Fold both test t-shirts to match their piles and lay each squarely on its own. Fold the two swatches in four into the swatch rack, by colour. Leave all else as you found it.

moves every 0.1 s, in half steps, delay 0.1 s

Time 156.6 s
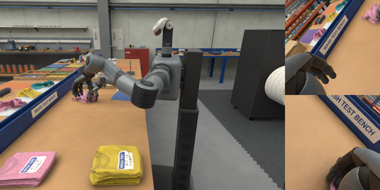C520 R394646610498600501405499467025t517526624i525568625m506567624r487540567e504611615 L423584481499600500588501452062t517493623i527414625m506413625r484414621e505555406

hold
R500502500
Rt500502500i500497500m500499501
Rt500506499i500496499m500499500r500500499
Rt501512497i499492498m500496499r500500497
Rt500500501i500499500m500499500r500500501
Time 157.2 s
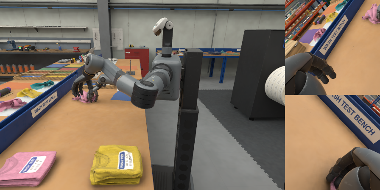C520 R394646610498600501405499467019t517530623i525565624m506566624r487540566e504611615 L423584481499600500588501452062t517493623i527414625m506413625r484414621e505555406

Rt500498501i500500501m500499501r500500501
R498500500t500497501i500501501m500501501
R498502500t500506499i500496499m500497500r500500498
Rt501516495i499491497m500493497r500500497
R498502500t502521493i499489497m500490497r500500497
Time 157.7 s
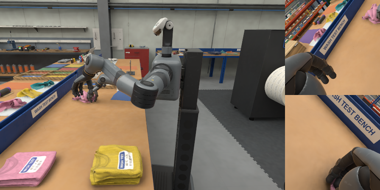C520 R393646610499600501405499467011t517534623i525561624m506563624r487540565e503611615 L423584481499600500588501452062t517493623i527414625m506413625r484414621e505555406

Rt501512496i499494498m500494498r500500497
Rt500500501i500499500m500499500r500500497
Rt500501500i500498499m500499500r500500497
Rt500503499i500496499m500498500r500500497
